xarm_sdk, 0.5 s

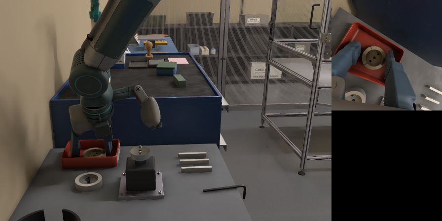R 641 -369 23, 11 -45 -88, -89 -44 12, 62. Camera 354 342 392, 17 -92 -34, -98 -18 0
arm.set_servo_cartesian([641.3, -369.3, 23.3, 172.6, -26.8, -60.1])
arm.set_gripper_position(587)

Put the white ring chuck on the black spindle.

arm.set_servo_cartesian([636.3, -358.3, 68.0, 174.0, -25.3, -64.2])
arm.set_gripper_position(700)
